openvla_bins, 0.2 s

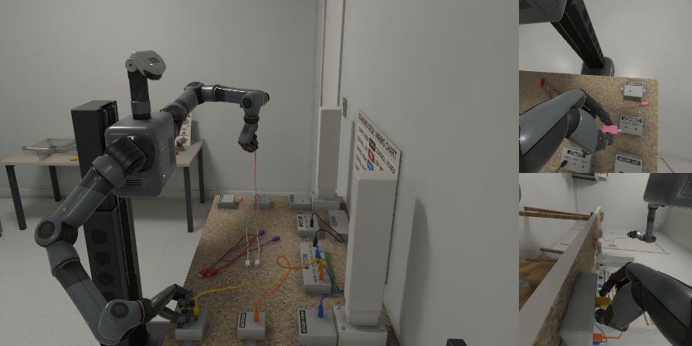R -185 388 1160, 88 41 23, 7 -60 80, 11, tips 17 27 123, 25 66 125, 6 44 75, -13 40 66. L -26 -107 1800, 42 58 70, 63 -74 24, 1, tips 15 -34 123, 24 -58 124, 6 -45 63, -14 -43 56. Base. Camera 808, 0 -94 -34

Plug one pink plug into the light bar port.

128 128 128 128 128 128 30 128 128 128 128 128 128 128 128 128 128 128 128 124 110 109 121 124 115 0 128 128 128 128 128 128 128 128 128 128 128 128 128 128 128
